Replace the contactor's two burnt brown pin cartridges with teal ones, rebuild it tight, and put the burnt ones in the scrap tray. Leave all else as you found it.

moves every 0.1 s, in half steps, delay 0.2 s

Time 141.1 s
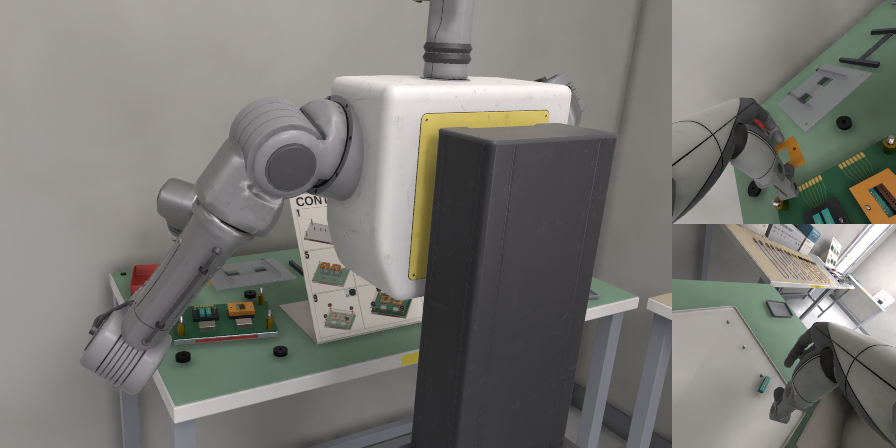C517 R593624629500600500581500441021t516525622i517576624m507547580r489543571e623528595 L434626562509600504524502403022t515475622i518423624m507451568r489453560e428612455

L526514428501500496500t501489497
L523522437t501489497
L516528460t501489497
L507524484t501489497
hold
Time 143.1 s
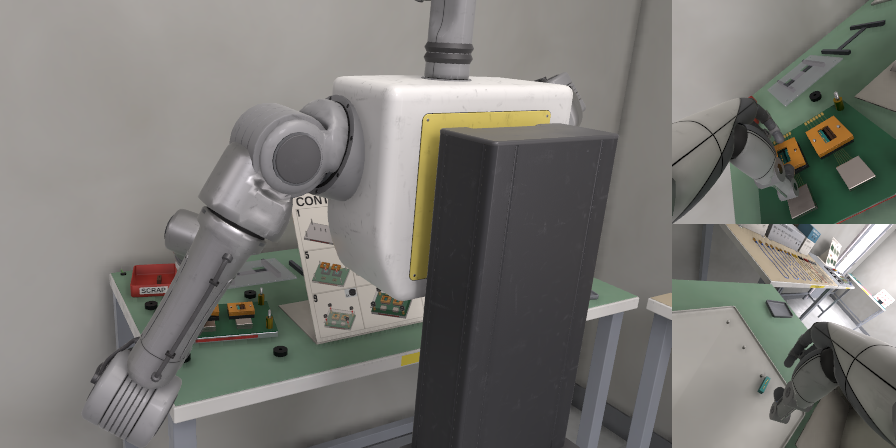C517 R593624629500600500581500441021t516525622i517576624m507547580r489543571e623528595 L441633544507599508524507403022t515476622i518424624m507451568r489453560e437616433

hold
Lt501492499i501508498
Lt500497499i500503499
Lt500501500i500499500
hold
Lt500502500i500499500
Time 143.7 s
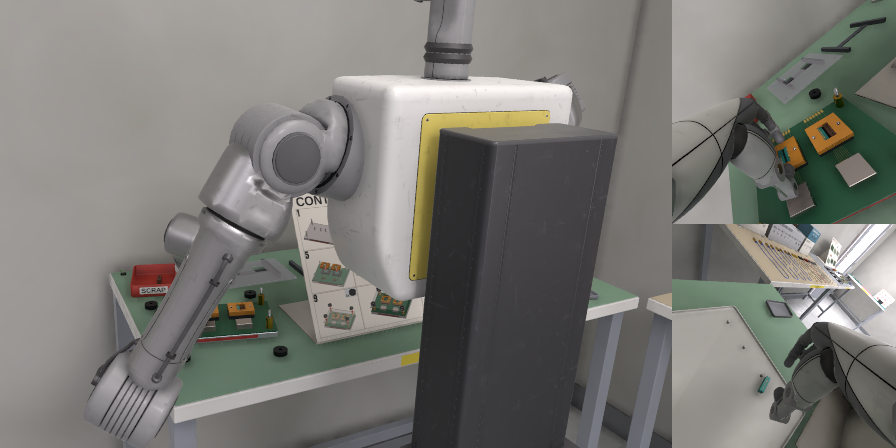C517 R593624629500600500581500441021t516525622i517576624m507547580r489543571e623528595 L441635544507599508524506403022t515476622i518424624m507451568r489453560e438617432

Li500498500
Lt500504500i500496500
Li499496500m500501504r500502504
Li499497500m500501506r500503507
Lm500500506r500502508
Lm500500507r500501506
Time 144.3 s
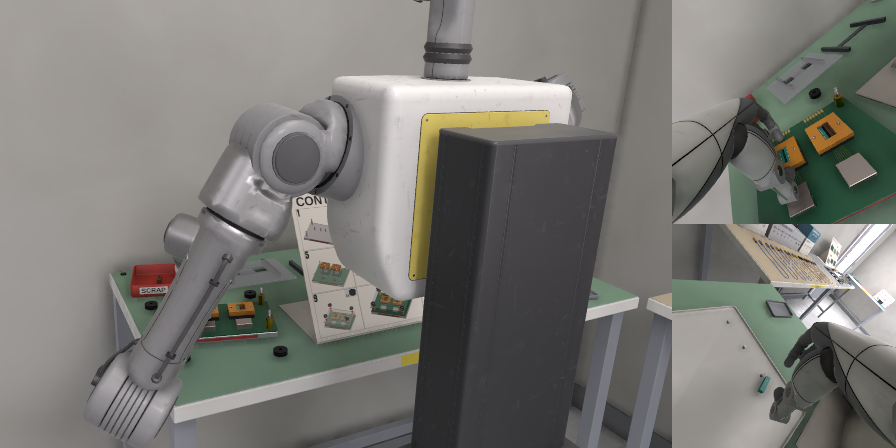C517 R593624629500600500581500441021t516525622i517576624m507547580r489543571e623528595 L441635544507599508524506403028t515480622i517419624m507452569r489454561e438617432

L500488497m500500506r500500504
L500478497m500501505
L500472497r500500502
L500474497
hold
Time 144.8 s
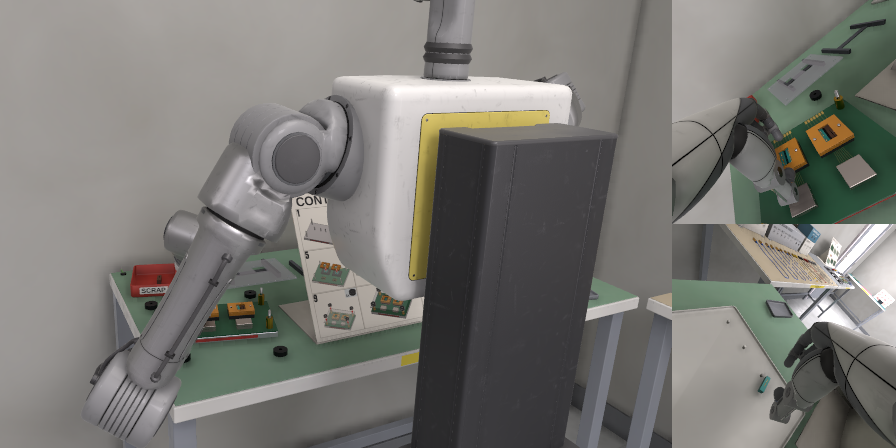C517 R593624629500600500581500441021t516525622i517576624m507547580r489543571e623528595 L441633544507599508524507403029t515481622i517418624m507453579r489456570e437616433

L500492500
hold
L500498497
L503500497
L516496501499500501500
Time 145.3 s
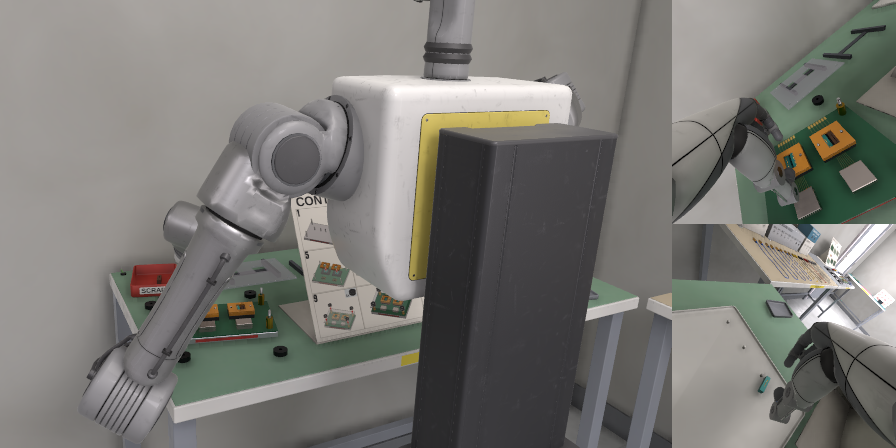C517 R593624629500600500581500441021t516525622i517576624m507547580r489543571e623528595 L441630544507599508524507403029t515481622i517418624m507453580r489456571e436616434

L534492507496500504500
L561492516492500506500
L580498523489500509500
L571504520490500507500
L550508511493500504500
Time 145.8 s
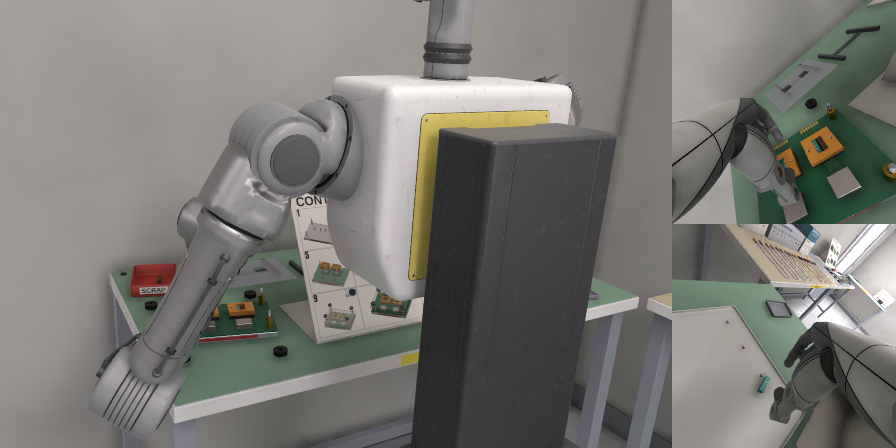C517 R593624629500600500581500441021t516525622i517576624m507547580r489543571e623528595 L448629545504600505524504403029t515481622i517418624m507453580r489456571e438618440

L524506503
L507502498499500501500
hold
hold
L500510497
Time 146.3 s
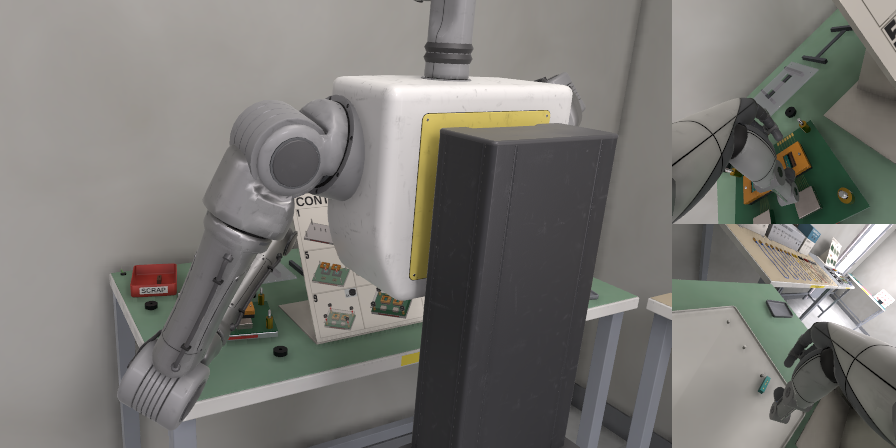C517 R593624629500600500581500441021t516525622i517576624m507547580r489543571e623528595 L459630549500600500524500403029t515481622i517418624m507453580r489456571e443621449

L500520494
L500524494
L498520496
L498514496
hold
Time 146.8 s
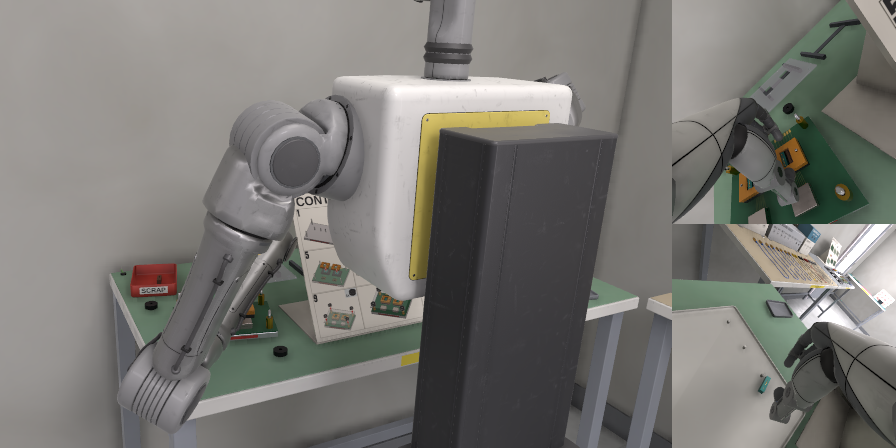C517 R593624629500600500581500441021t516525622i517576624m507547580r489543571e623528595 L459634548500600500524500403029t515481622i517418624m507453580r489456571e444621447

hold
hold
Lt500497501i500504500
Lt501496501i501505500
Li501505500
Li500500499
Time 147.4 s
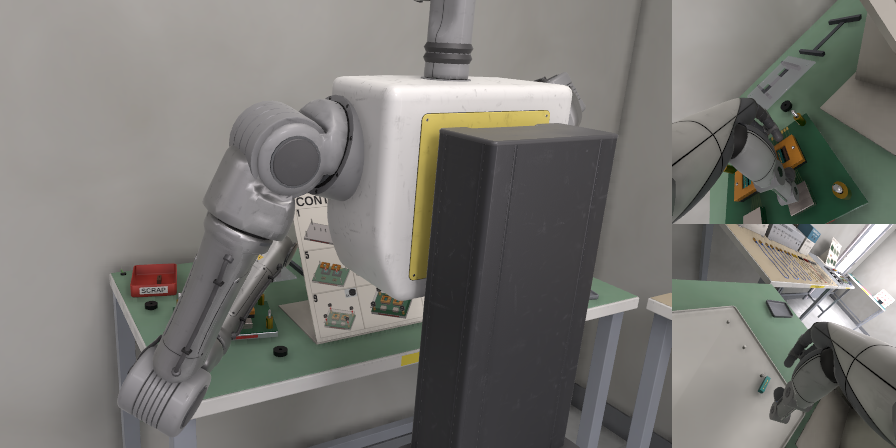C517 R593624629500600500581500441021t516525622i517576624m507547580r489543571e623528595 L459636548500600500524500403026t515479622i517420624m507453580r489456571e445621446

Lt501496500
L500498497t501496500
Lt500500499
Lt500498499i501505500m500500499r500500499
Lt500496499m500500497r500500497
Li500505499m500500496
Lt500495499r500500497
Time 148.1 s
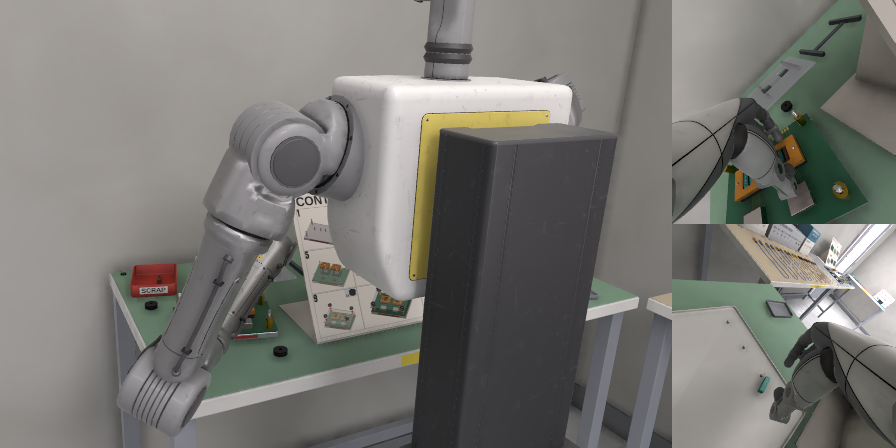C517 R593624629500600500581500441021t516525622i517576624m507547580r489543571e623528595 L459635548500600500524500403022t515475622i517421623m507453580r489456571e445621446

L500498497t500494499i500505499m500500497r500500497
Lm500500497
L499496499501500499500t501493499i501506499m500500497r500499497
L499496499501500496500t501492498i501507498m500500497
L497496497503500494500t500491498i501508498r500499498
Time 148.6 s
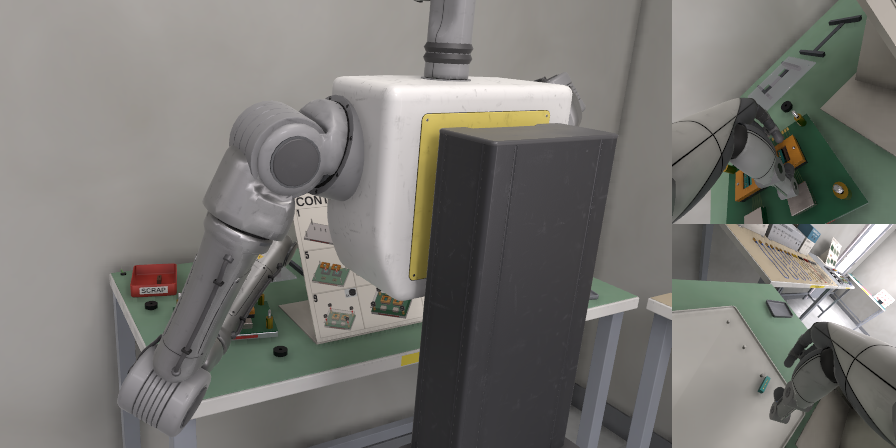C517 R593624629500600500581500441021t516525622i517576624m507547580r489543571e623528595 L459635548500600500524500403021t515475622i517422623m507453575r489456566e445621446

L498494496503500494500t501490497i501509497m500499498r500499498
L498494496504500493500t501489497i502510497m500499498r500499497
L499494499504500493500
L499494499503500494500t501489498m500499497r500499498
L499490499501500496500t501489498
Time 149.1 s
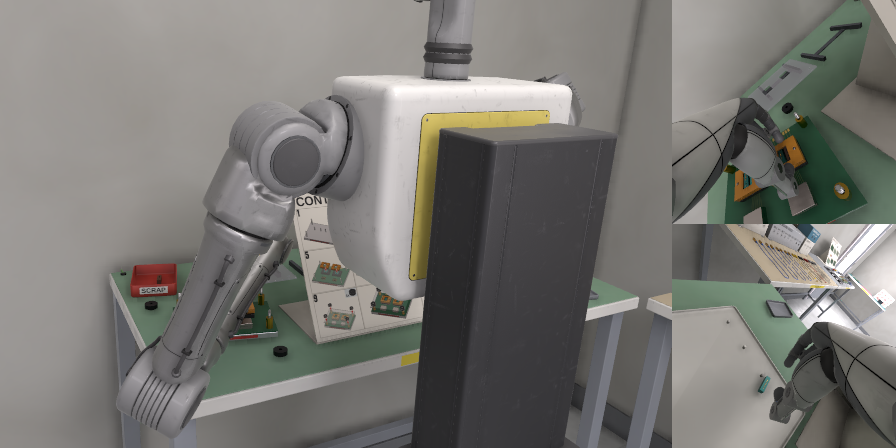C517 R593624629500600500581500441021t516525622i517576624m507547580r489543571e623528595 L458634548504600502524501403021t516475622i517422624m507452571r489454563e444621444

L500486497t501489497
L500482497
L500476497
L500478497
L500486497
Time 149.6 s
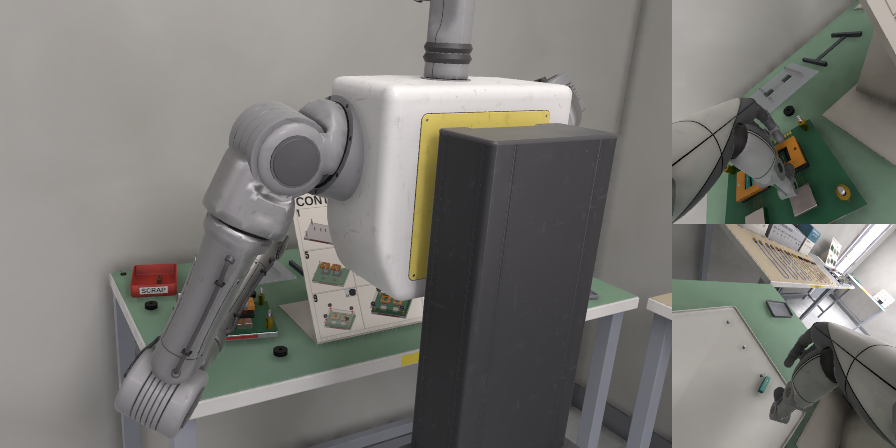C517 R593624629500600500581500441021t516525622i517576624m507547580r489543571e623528595 L459632548508600503524501403021t516475623i518423624m507451568r489453561e444621445

hold
hold
hold
L489490506
L475480518
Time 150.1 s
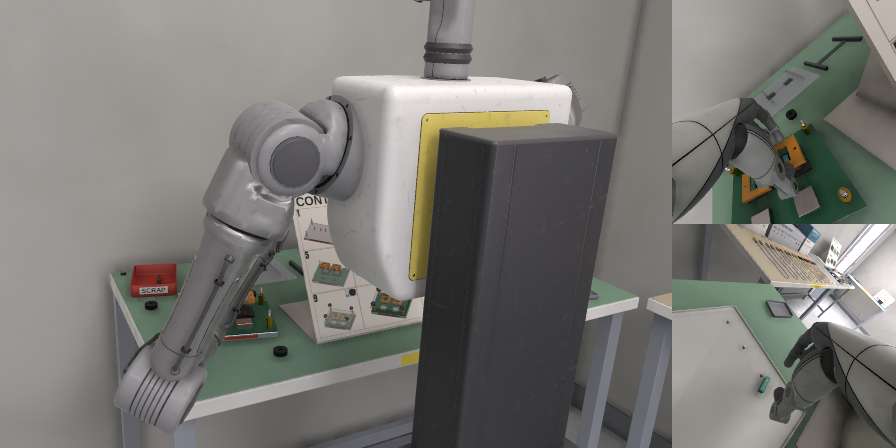C517 R593624629500600500581500441021t516525622i517576624m507547580r489543571e623528595 L459629548508600503524501403021t516475622i518423624m507451568r489453561e443621446

L449480537499500501500
L426486556
L411494570500498503500
L408502573
L420520562
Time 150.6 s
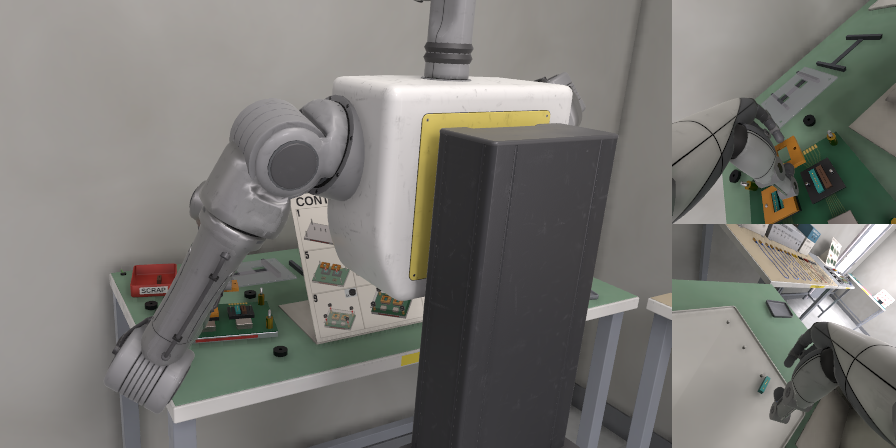C517 R593624629500600500581500441021t516525622i517576624m507547580r489543571e623528595 L447626557507600502524500403021t516475622i518423624m507451568r489453561e437617454

L439538547501498501500
L460556528
L478564515501500501500
L490556505
L497536500
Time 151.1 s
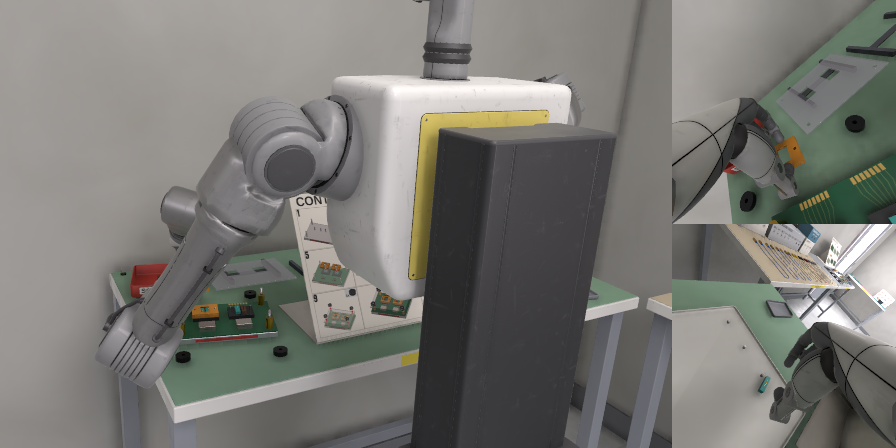C517 R593624629500600500581500441021t516525622i517576624m507547580r489543571e623528595 L431635571506600501525499403021t516475622i518423624m507451568r489453561e431613462

L500518497
hold
hold
Lt501494499i500505499
Lt500501500i500501500
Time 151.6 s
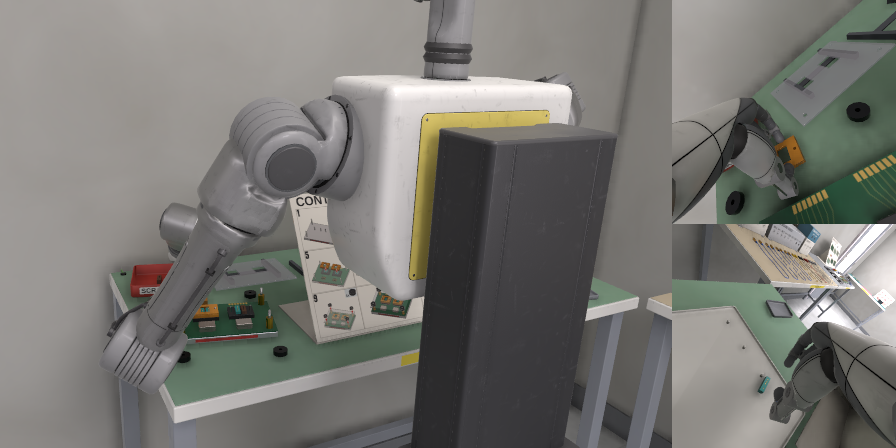C517 R593624629500600500581500441021t516525622i517576624m507547580r489543571e623528595 L430641571506600502525500403021t516475622i518423624m507451568r489453561e433614461

Li500499500
Lt500501500
Lt500502500i500498500
Li500498500
Lt500503500i500497500
Li500497500
Li500499500m500500501
Lm500501505r500502505
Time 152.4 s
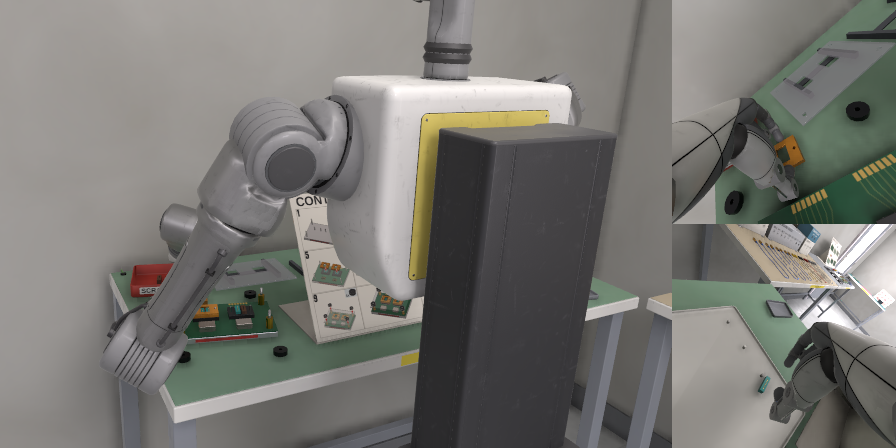C517 R593624629500600500581500441021t516525622i517576624m507547580r489543571e623528595 L430642571506600502525500403025t515477622i518420623m507451568r489453561e433614461

L500492497i499501500m500502508r500501506
L500482497i499501500m500502508r500501506
L500466497m500500506r500501505
L503452494m500500504r500502504
L512442487r500501503
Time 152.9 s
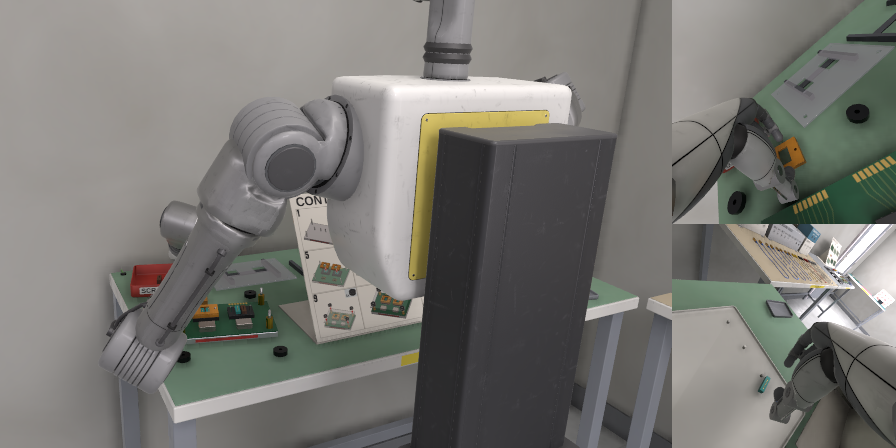C517 R593624629500600500581500441021t516525622i517576624m507547580r489543571e623528595 L430640571506600502525500403026t515479622i517419623m507453576r489455567e433614461

L525438476499500501500m500500502
L543446463499500504500r500500501
L560462450
L576480439497500503500
L585494432497502503500
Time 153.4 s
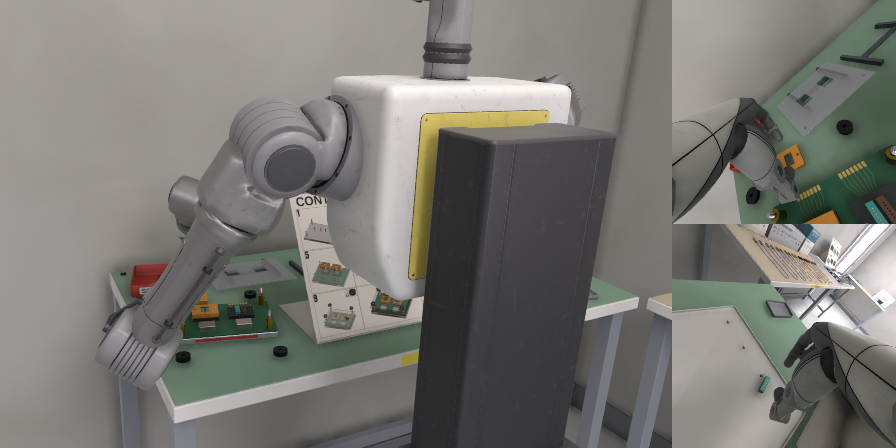C517 R593624629500600500581500441021t516525622i517576624m507547580r489543571e623528595 L437626566504600502525501403026t515479622i517420623m507453580r489456571e431613462

L584508430497502503500
L573520439497502503500
L555530456
L532534475499500501500
L512528487
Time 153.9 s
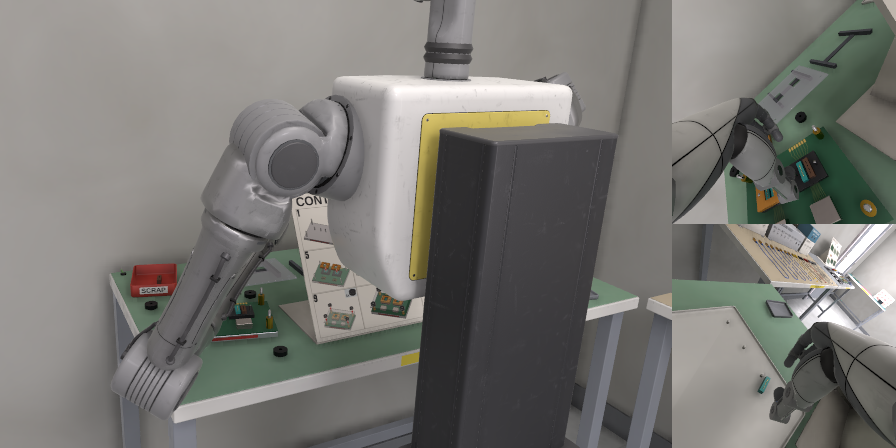C517 R593624629500600500581500441021t516525622i517576624m507547580r489543571e623528595 L456627550500600501524501403026t515479622i517420623m507453580r489457571e440619452

L503514494
hold
L500500497
hold
L500504497t500497500i500503500
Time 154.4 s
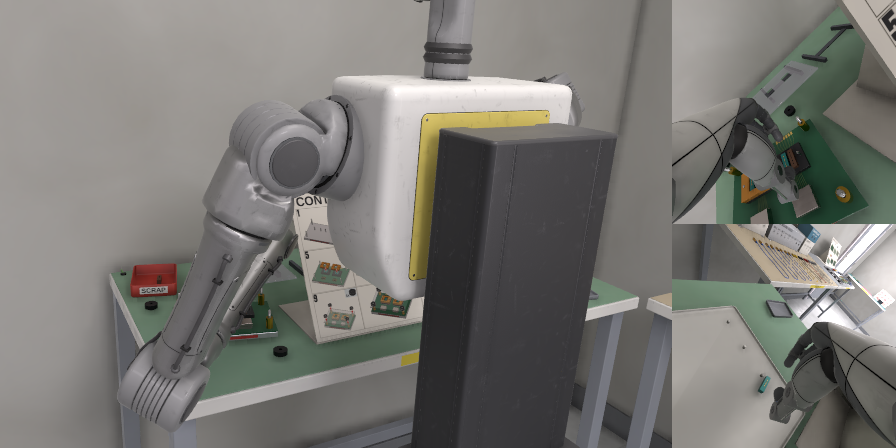C517 R593624629500600500581500441021t516525622i517576624m507547580r489543571e623528595 L459632548500600500525500403026t515479622i517420623m507453580r489457571e444621448

L501510499t501495500i501505500
L501516499
L500516500t500499500i500501500
L499514499t500496499i500504499m500500499r500500499
L500512497t500500499i499500500m499500500r500500501
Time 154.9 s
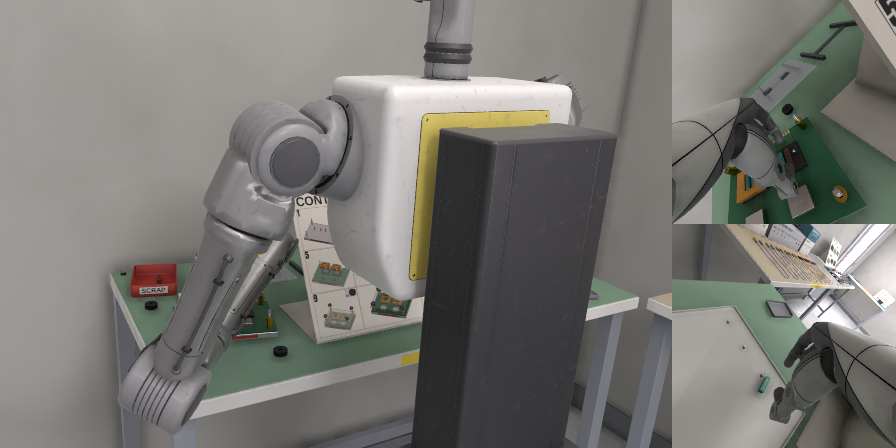C517 R593624629500600500581500441021t516525622i517576624m507547580r489543571e623528595 L459634548500600500524500403020t516475622i517424623m507453580r489457571e444621447

L500510497t500496499i500503499m500500499r500500499
L500504497t500500501i500500501m500500501r500500501
Lt500497500i500503500m501500500r500500499
Lt500501501i500500501m500500501r500500501
hold
Lt500497500i500503500
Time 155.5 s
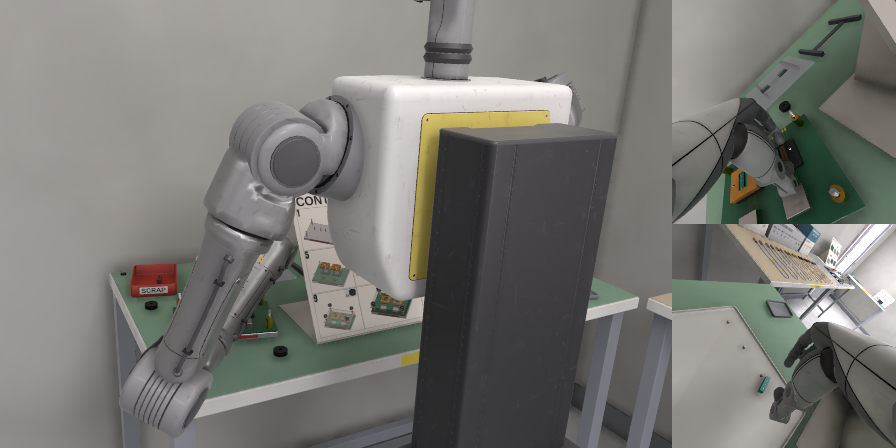C517 R593624629500600500581500441021t516525622i517576624m507547580r489543571e623528595 L459637549500600500524500403015t516471622i517427623m507453580r489457571e445621446

Lt501495500i501505500
Lt501494500i501505500
Lt500499500i500501500
Lt500497499i500504498m500500499r500500498
Lt500495498i500505497m500500497r500500497
Lt501494498i501506498m500500496r500500497
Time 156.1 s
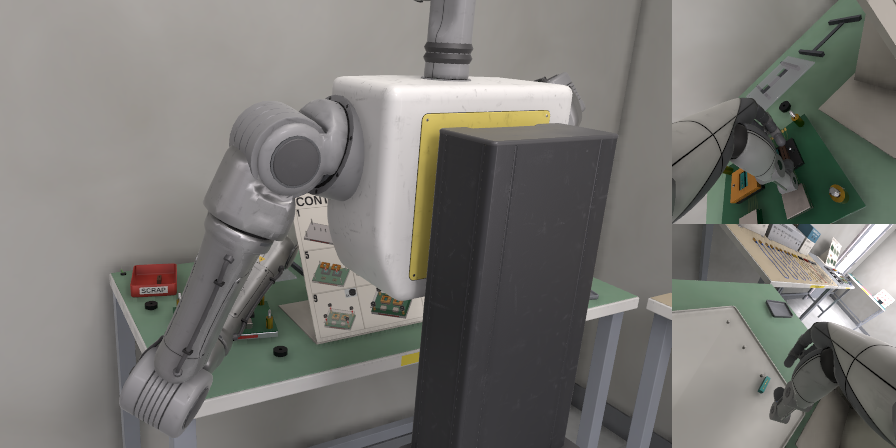C517 R593624629500600500581500441021t516525622i517576624m507547580r489543571e623528595 L459636549500600500525500403012t516469623i518429624m507453580r489457572e445621446

L500498497r500500497
L500494497t501493498i501506498m500500497r500500497
L499492499t501492498i501507498m500500497r500500497
L499486499t501491498i501508497m500500497r500500497
L500480497t501491497m500500497r500499497
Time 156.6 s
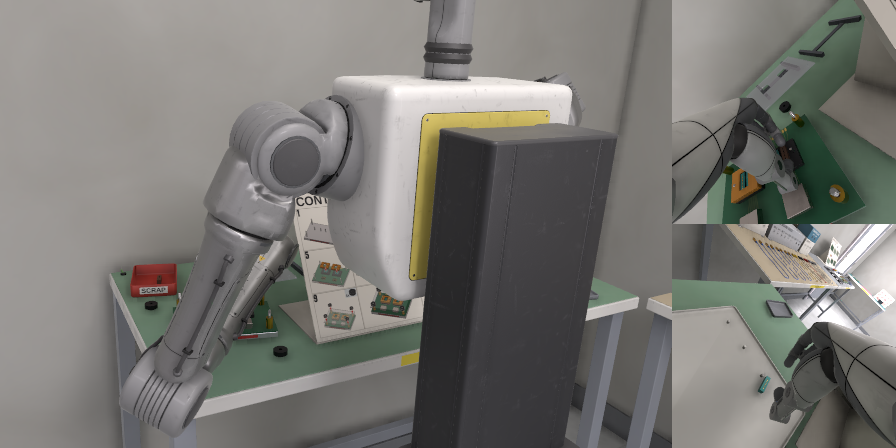C517 R593624629500600500581500441021t516525622i517576624m507547580r489543571e623528595 L459636549500600500525500403011t516469622i518430624m507453575r489456567e445621446

L500472497
L499466499t501491497m500500497r500499497
L499468499
L500482497t501491498m500500497r500499498e488492513
Le490494505
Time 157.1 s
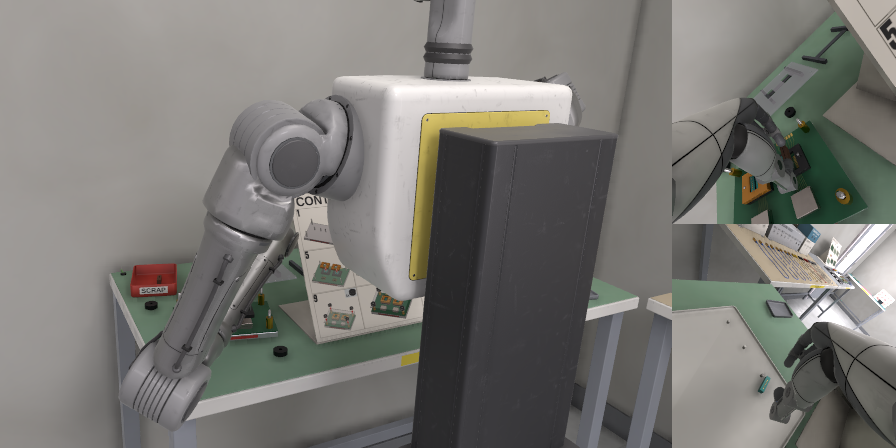C517 R593624629500600500581500441021t516525622i517576624m507547580r489543571e623528595 L459631549500600501525501403011t516469622i518430624m507453572r489455563e444621449

Lt501491498m500499498r500498499
hold
L494494500
L486482506
L467476521
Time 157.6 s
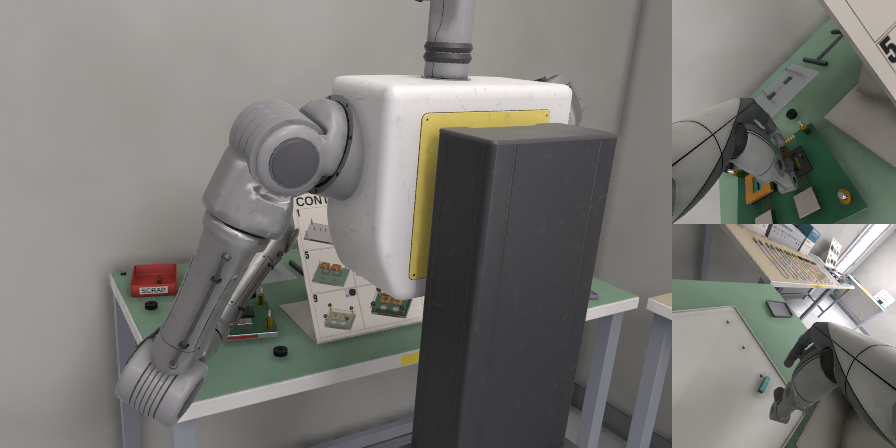C517 R593624629500600500581500441021t516525622i517576624m507547580r489543571e623528595 L459629549500600500525500403011t516469623i518430624m507452568r489453560e443620450

L439478539500502500500
L416488555
L403494566
L399496570
L398496569
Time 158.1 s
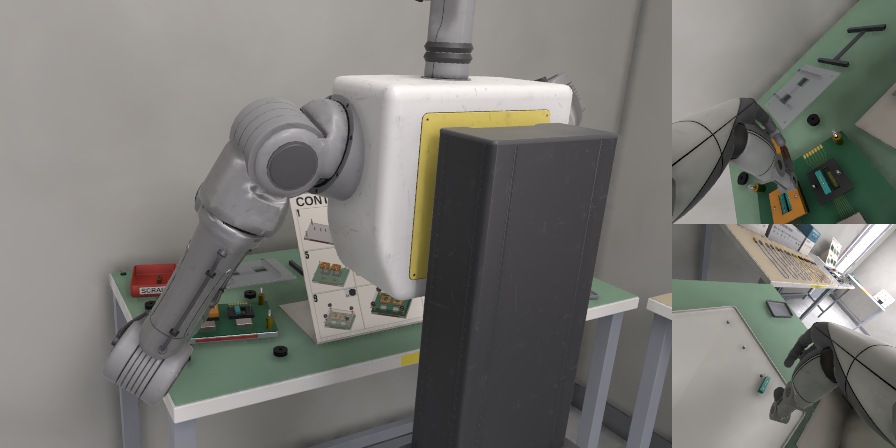C517 R593624629500600500581500441021t516525622i517576624m507547580r489543571e623528595 L448625557500600500524500403011t516469623i518430624m507452568r489453560e436616457

L398498569
L398498569
L396498570
L396500570
L406508563
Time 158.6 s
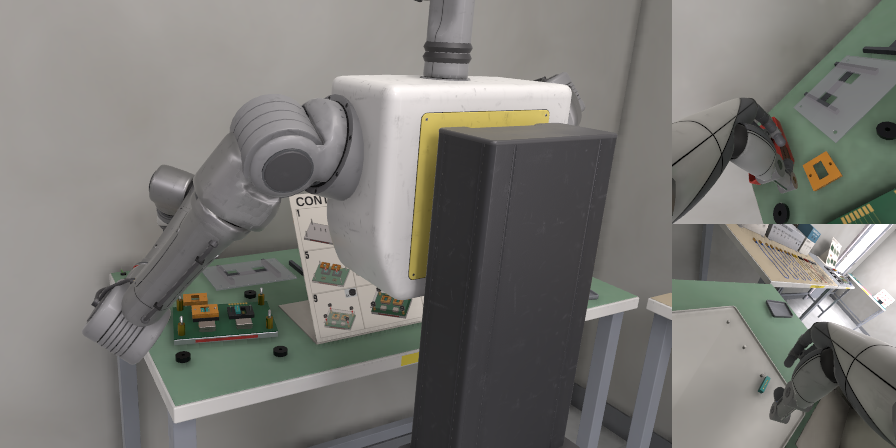C517 R593624629500600500581500441021t516525622i517576624m507547580r489543571e623528595 L420624577501600499523499403011t516469623i518430624m507452568r489453560e425606469

L418520552
L440534538
L465546522
L485548508
L496540499
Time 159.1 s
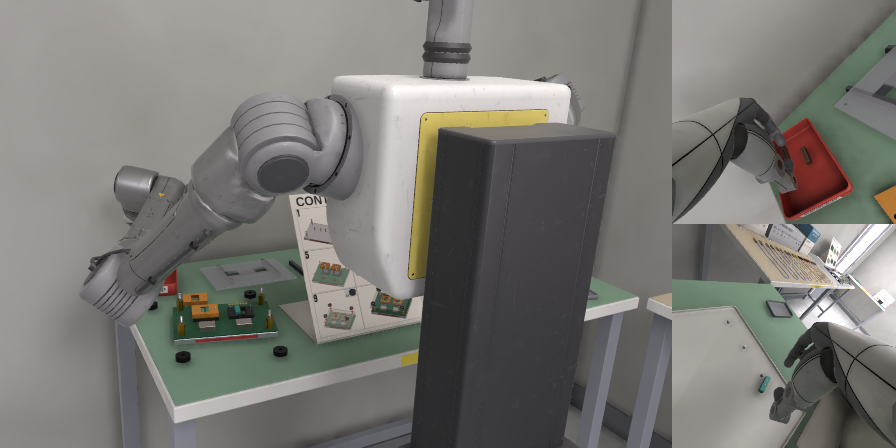C517 R593624629500600500581500441021t516525622i517576624m507547580r489543571e623528595 L399630591501600499524499403011t516469623i518430624m507452568r489453560e420597481

L500532497
L500526497
L500520497
hold
hold
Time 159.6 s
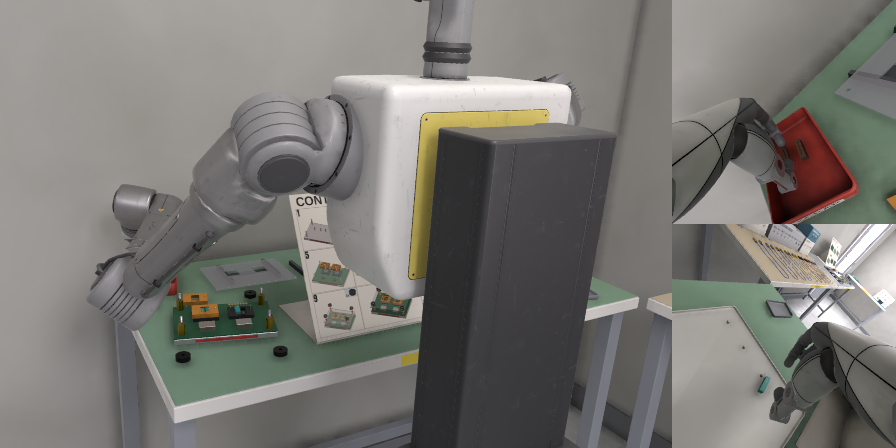C517 R593624629500600500581500441021t516525622i517576624m507547580r489543571e623528595 L398639592500600500524500403011t516469623i518430624m507452568r489453560e422599482

hold
R500502497t500501500i500499500 Lt500493498i501506498
R501506496500502500500 Lt500498499i500502499
R503512497 Lt500501500i500499500
R503516497500504500500 L501498499
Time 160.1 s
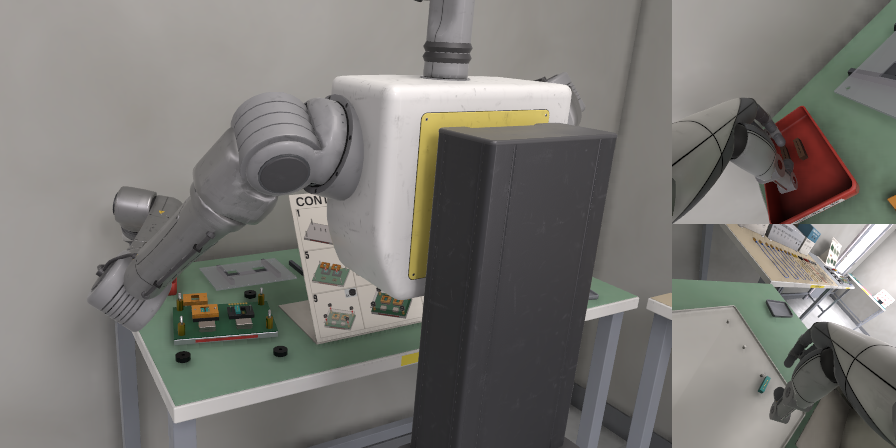C517 R593624629500600500581500441020t516525622i517576624m507547580r489543571e623528595 L398639592500600500524500403012t516469623i518430624m507452568r489453560e422599482

R504518496 L500486497t500501500i500498500
R503520494500504500500 L500472497t500502500
R503520494 L498456496t499504500i499496500m500501504r500502504
R504518496501502499500 L503446494500502500500t499506500i499495500m500501506r500501505
R506518497501502499500 L505446483500508500500m500499508r500501506
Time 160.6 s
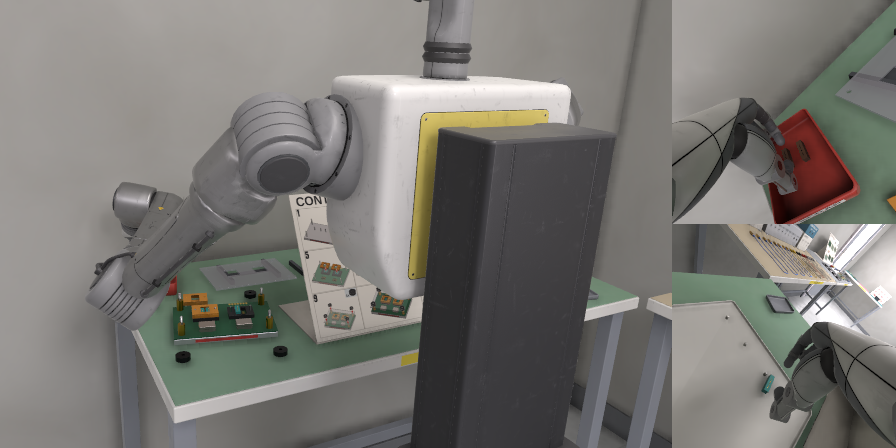C517 R594629628500600500579500438019t516526622i517576624m507547580r489543571e623531595 L398636592500600500524500403014t516471623i518428623m507452568r489453561e422599482

R504518496500504500500 L507456469500516500500t500502499m500500507r500501506
R503514494 L512472446499528499500m500500506
R501508496 L520486429499538499500r500502504
L523496420499542499500r500501502
L521498421500540497500
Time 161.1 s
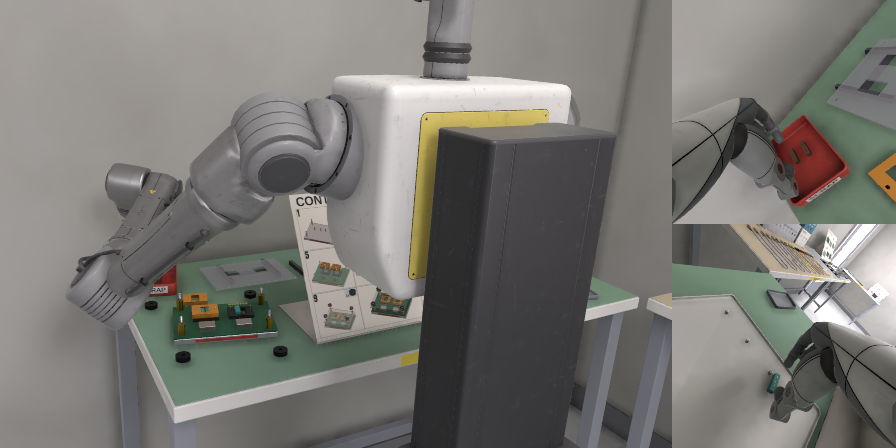C517 R595634628500600500577500437019t516526622i517576624m507547580r489543571e622534596 L400626584499600500509500400021t515475622i517423623m507453579r489456569e417596477

R500498497 L516498439500532497500
L511500459499522499500
L506502479499512499500
hold
hold
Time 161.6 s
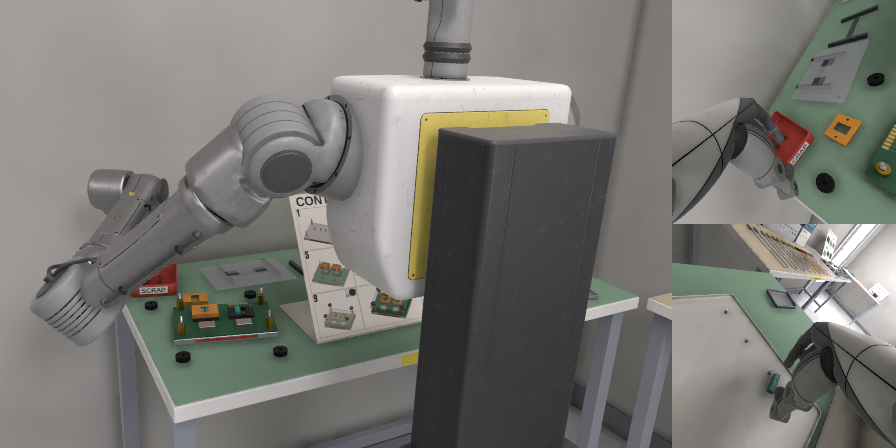C517 R595635628500600500577500437019t516526622i517576624m507547580r489543571e622535596 L405625570499600501483500401021t515475622i517423623m507453580r489457571e411595461

L500498497
hold
hold
R500510497500502500500
R500522497
R500528497
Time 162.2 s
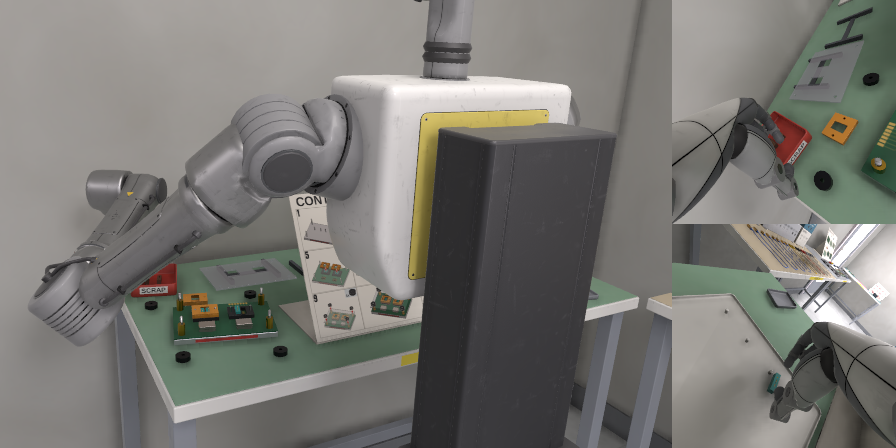C517 R595635628500600500577500437019t516526622i517576624m507547580r489543571e622535596 L405625569500600500481500402021t515475622i517423623m507453580r489457571e410595460

R501524499
R501514499
hold
hold
hold
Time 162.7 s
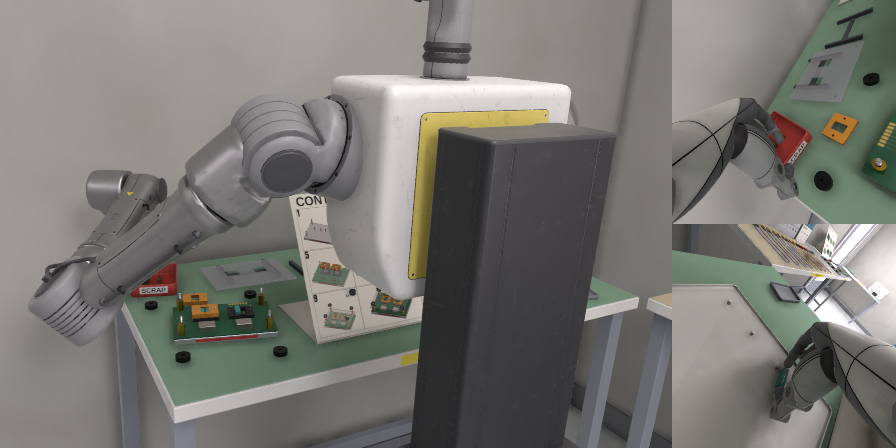C517 R595641628500600500577500436019t516526622i517576624m507547580r489543571e620539596 L405626569500600500481500402021t515475622i517423623m507453580r489457571e410595460

Rt501503500i501496500
Rt501505500i501495500
Ri501495500
R500498497t500501500i500499500
Rt500502499i500497498r500500499
Rt500504499i500495498m500500496r500500497
Rt500505499
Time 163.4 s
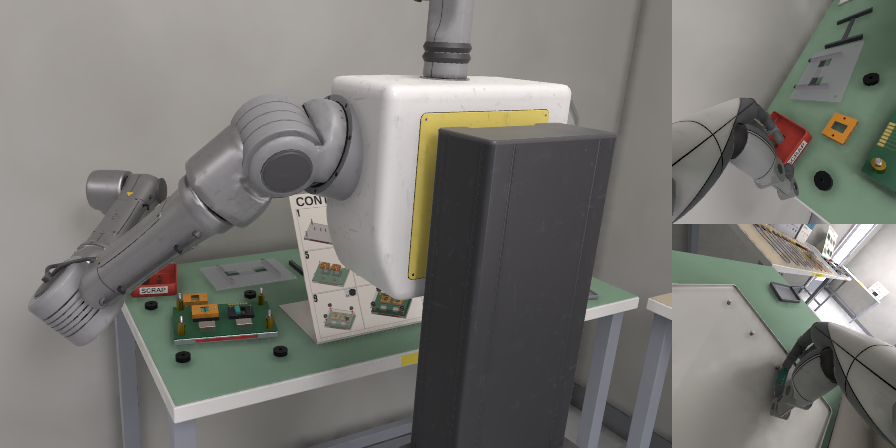C517 R595641628500600500577500436015t516529622i518572624m507547580r489543571e620539596 L405626569500600500481500402021t515475622i517423623m507453580r489457571e410595460

R500496497t500505499i501495499r500500497
R500494497t500505499m500500497r500500497
R500494497t500505499m500500497r500500497
R500490497t500505499m500500497r500500497
R499486499t500505499m500500497r500501497
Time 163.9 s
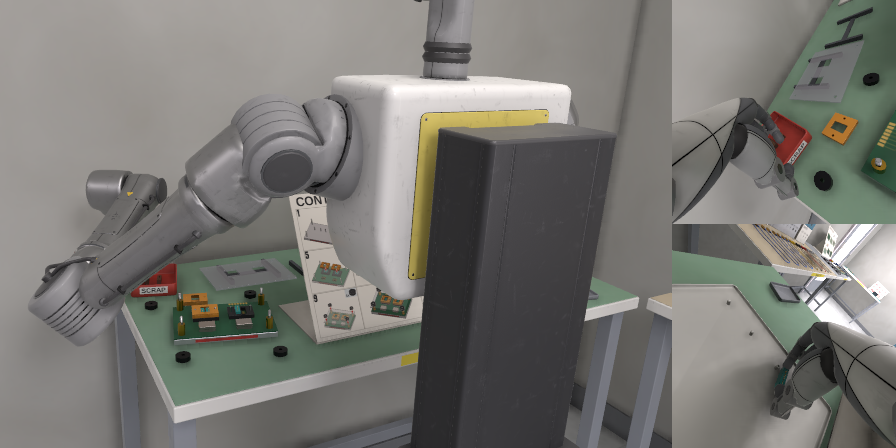C517 R595641628500600500577500436014t516529622i518571624m507547576r489544568e620539596 L405626569500600500481500402021t515475622i517423623m507453580r489457571e410595460

R499480499
R500474497t500505499m500501497r500501498
R501476499
R501486499
hold
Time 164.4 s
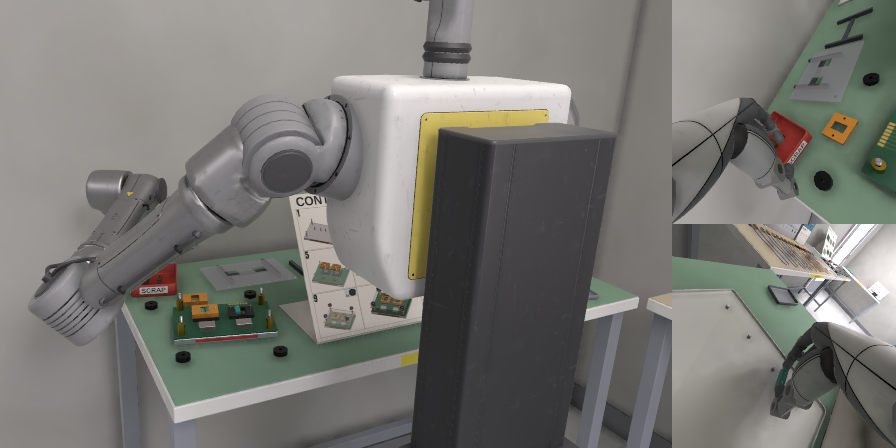C517 R595637628500600500577500436014t516529622i518571624m507548571r489545563e621536596 L405626569500600500481500402021t515475622i517423623m507453580r489457571e410595460

R500498497
hold
R500488497
R500474497
R499448499
R496422502500496500500
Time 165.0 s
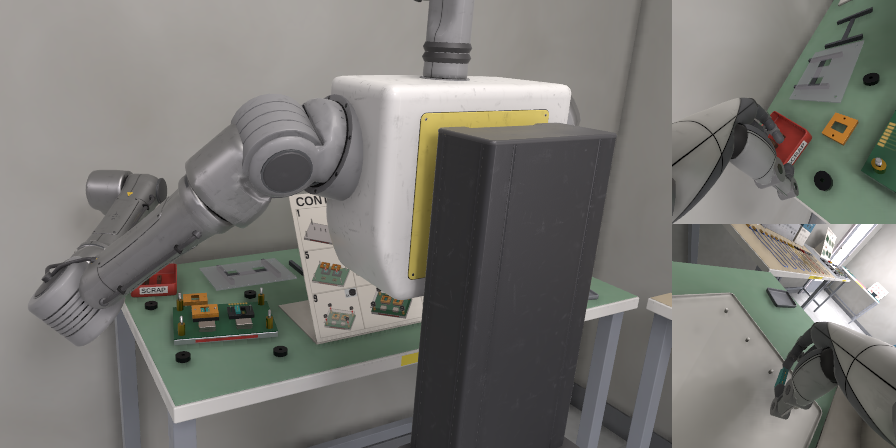C517 R595635628500600500577500436014t516529622i518571624m507548569r489545562e622535596 L405626569500600500481500402021t515475622i517423623m507453580r489457571e410595460

R486406512500484500500
R474404522500472500500
R460414531500460500500e468452511
R452422540500450500500
R445428542500444497500
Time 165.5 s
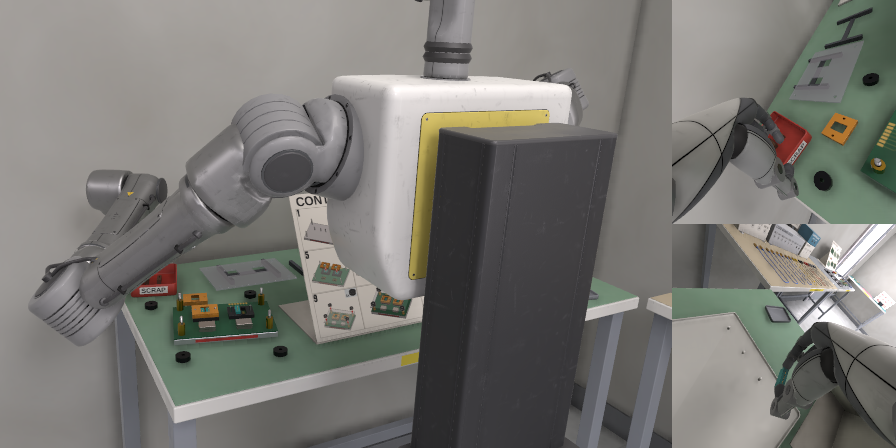C517 R592616631499600500583501444014t516529622i518571624m507548569r489545562e624525595 L405625569500600500481500402021t515475622i517423623m507453580r489457571e410595460

R439430539500442497500
R432438527501442499500
R423448510500442500500
R412462492500444500500
R403476472501450501500
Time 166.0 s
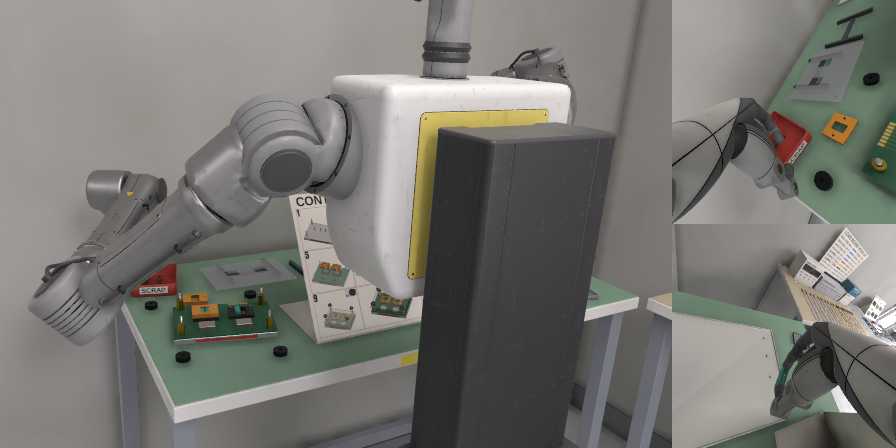C517 R578598641500600500599500490014t516529622i518571624m507548569r489545562e615514597 L405626569500600500481500402021t515475622i517423623m507453580r489457571e410595460

R399488458503456500500
R398494448501458501500
R399498444500460500500
R399500444500462500500
R400500446500462500500
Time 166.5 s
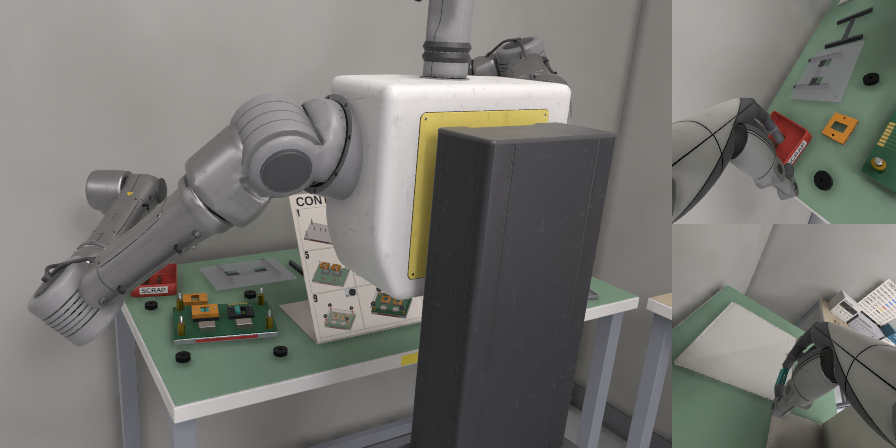C517 R553592634500600500594500533014t516529622i518571624m507548569r489545562e603509599 L405626569500600500481500402021t515475622i517423623m507453580r489457571e410595460

R400498446499460501500e425494504
R400500443499460501500
R399498444499460501500
R402500444500462500500
R400498446501462501500
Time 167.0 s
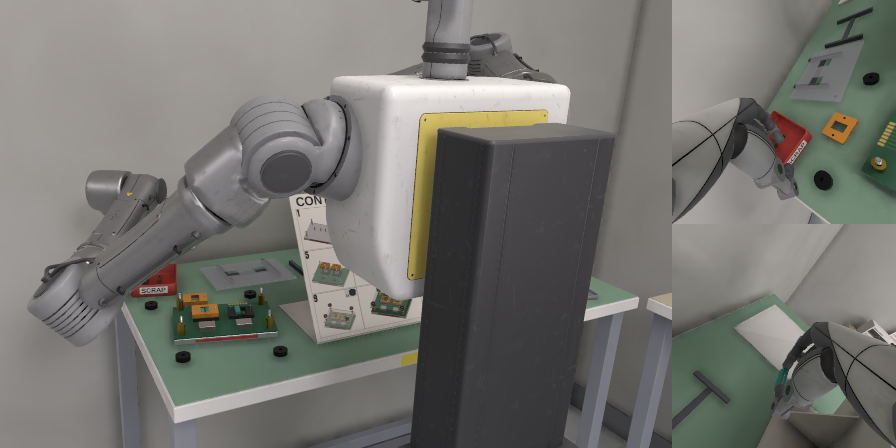C517 R526593620500600500577500564014t516529622i518571624m507548569r489545562e585508601 L405626569500600500481500402021t515475622i517423623m507453580r489457571e410595460

R400500446500460503500
R400500446499460501500
R403498445499460501500
R402498444500460503500
R403500445501460501500
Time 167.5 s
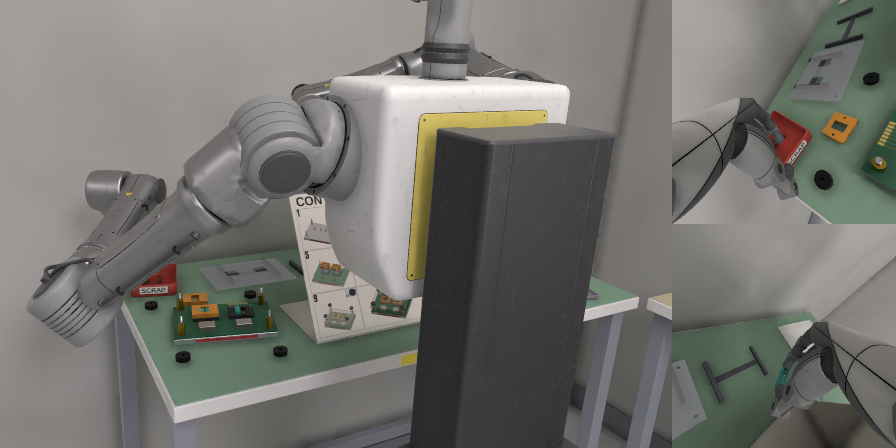C517 R500593606501600500550500587014t516529622i518571624m507548569r489545562e565509599 L405626569500600500481500402021t515475622i517423623m507453580r489457571e410595460

R403500445501462501500
R405502444500462503500
R406506440500462503500
R417518431499462501500
R431532419500466503500
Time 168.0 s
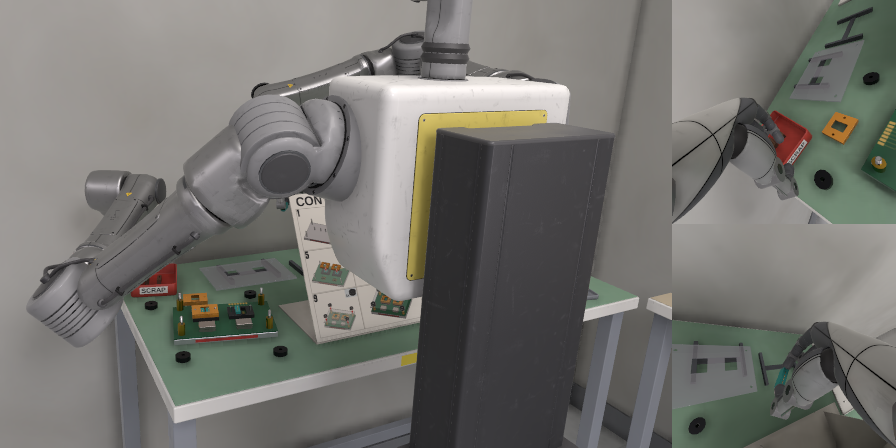C517 R477593594501600500520499598014t516529622i518571624m507548569r489545562e545509592 L405626569500600500481500402021t515475622i517423623m507453580r489457571e410595460

R449546411500470503500
R468558408500476503500
R482568404499480501500
R492574403499484501500
R500580409501488501500
